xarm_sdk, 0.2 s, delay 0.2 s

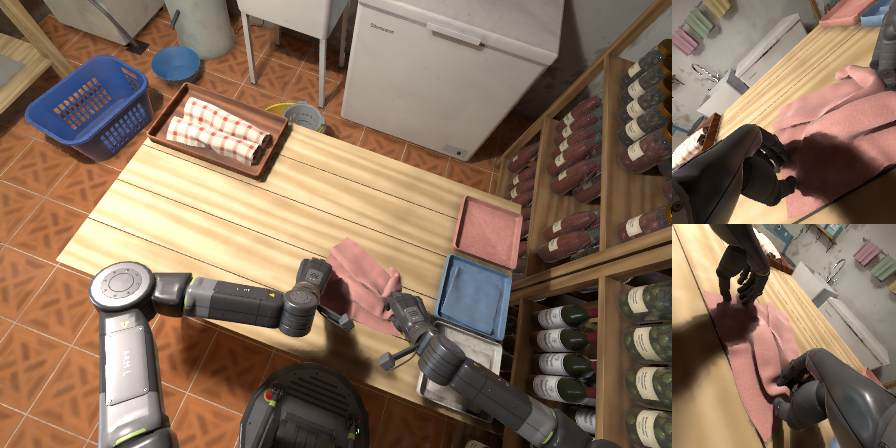R 434 -58 14, 5 3 -100, 83 55 6, 15, tips 14 33 123, 21 63 125, 4 64 125, -13 59 122, -27 60 109. L 441 148 16, 4 2 -100, -100 0 -4, 21, tips 15 -30 124, 21 -66 126, 4 -66 125, -13 -67 121, -27 -69 109. Base. Camera 259 119 858, 39 5 -92, 35 -93 9
right.set_servo_cartesian([433.6, -58.5, 14.4, 176.8, 0.0, 123.5])
right.set_gripper_position(130)
right.move_thumb(13.8, 33.4, 122.6)
right.move_index(20.8, 62.5, 124.9)
right.move_middle(4.1, 63.7, 125.0)
right.move_ring(-12.6, 58.8, 121.9)
right.move_little(-27.5, 60.5, 109.4)
left.set_servo_cartesian([440.7, 148.4, 15.6, -177.6, 1.1, -89.7])
left.set_gripper_position(186)
left.move_thumb(14.8, -30.3, 124.0)
left.move_index(21.1, -66.1, 125.6)
left.move_middle(3.7, -66.5, 125.4)
left.move_ring(-12.5, -66.9, 121.4)
left.move_little(-27.2, -68.6, 109.5)
base.move(0.0, 0.0, 0.0)

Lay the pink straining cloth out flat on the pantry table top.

right.set_servo_cartesian([433.8, -59.2, 10.0, 177.2, -0.1, 123.6])
right.set_gripper_position(165)
right.move_thumb(14.8, 29.9, 123.6)
right.move_index(20.9, 63.6, 125.3)
right.move_middle(4.1, 63.5, 125.0)
right.move_ring(-12.6, 58.6, 121.9)
right.move_little(-27.5, 60.3, 109.4)
left.set_servo_cartesian([440.9, 148.1, 11.6, -177.8, 1.2, -89.7])
left.set_gripper_position(253)
left.move_thumb(16.0, -22.3, 125.5)
left.move_index(21.2, -66.7, 125.6)
left.move_ring(-12.5, -67.0, 121.4)
left.move_little(-27.3, -68.4, 109.5)
base.move(-4.6, 1.3, 0.0)
